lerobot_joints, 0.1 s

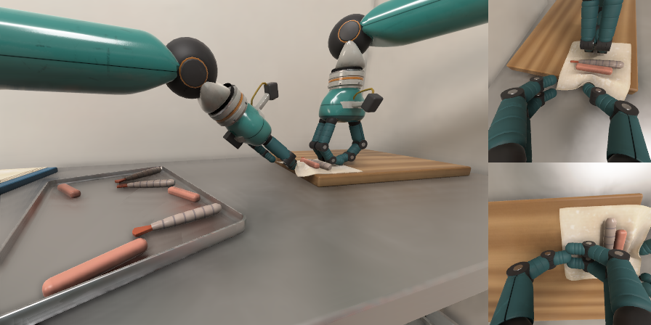R joints 108 89 -81 107 100 -82 -42, 494 -331 871, 0 0 -100, 10 99 0, 0, tips 0 -6 129, 12 3 130, -12 3 130. L joints 105 30 -72 93 62 -39 98, 527 -221 884, 28 -75 -60, -96 -17 -22, 39, tips 0 29 145, 12 -28 146, -12 -28 146. Torso joints 380. Base. Head -18 12. Camera 184 -29 957, 93 -30 -21, -31 -95 0
{"right_j1.pos": 108.0, "right_j2.pos": 89.0, "right_j3.pos": -80.8, "right_j4.pos": 106.8, "right_j5.pos": 99.7, "right_j6.pos": -82.0, "right_j7.pos": -42.4, "right_grip.pos": 0, "right_thumb_x.pos": 0.0, "right_thumb_y.pos": -6.5, "right_thumb_z.pos": 128.8, "right_index_x.pos": 11.5, "right_index_y.pos": 2.7, "right_index_z.pos": 130.1, "right_middle_x.pos": -11.5, "right_middle_y.pos": 2.9, "right_middle_z.pos": 130.1, "left_j1.pos": 104.8, "left_j2.pos": 29.8, "left_j3.pos": -72.5, "left_j4.pos": 92.7, "left_j5.pos": 61.9, "left_j6.pos": -39.2, "left_j7.pos": 98.0, "left_grip.pos": 31, "left_thumb_x.pos": 0.0, "left_thumb_y.pos": 28.7, "left_thumb_z.pos": 145.2, "left_index_x.pos": 11.5, "left_index_y.pos": -27.5, "left_index_z.pos": 146.4, "left_middle_x.pos": -11.5, "left_middle_y.pos": -27.6, "left_middle_z.pos": 146.2, "t1.pos": 380.3, "forward.pos": 0.0, "left.pos": 0.0, "turn_left.pos": 0.0, "pan.pos": -17.9, "tilt.pos": 12.0}

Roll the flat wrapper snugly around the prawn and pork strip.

{"right_j1.pos": 108.0, "right_j2.pos": 89.0, "right_j3.pos": -80.8, "right_j4.pos": 106.8, "right_j5.pos": 99.7, "right_j6.pos": -82.0, "right_j7.pos": -42.4, "right_grip.pos": 0, "right_thumb_x.pos": 0.0, "right_thumb_y.pos": -5.2, "right_thumb_z.pos": 127.7, "right_index_x.pos": 11.5, "right_index_y.pos": 1.4, "right_index_z.pos": 129.6, "right_middle_x.pos": -11.5, "right_middle_y.pos": 1.9, "right_middle_z.pos": 129.8, "left_j1.pos": 104.8, "left_j2.pos": 29.8, "left_j3.pos": -72.5, "left_j4.pos": 92.7, "left_j5.pos": 61.9, "left_j6.pos": -39.2, "left_j7.pos": 98.1, "left_grip.pos": 31, "left_thumb_x.pos": 0.0, "left_thumb_y.pos": 29.5, "left_thumb_z.pos": 145.7, "left_index_x.pos": 11.5, "left_index_y.pos": -27.8, "left_index_z.pos": 146.4, "left_middle_x.pos": -11.5, "left_middle_y.pos": -27.7, "left_middle_z.pos": 146.1, "t1.pos": 380.3, "forward.pos": 0.1, "left.pos": -0.1, "turn_left.pos": 0.0, "pan.pos": -17.9, "tilt.pos": 12.0}
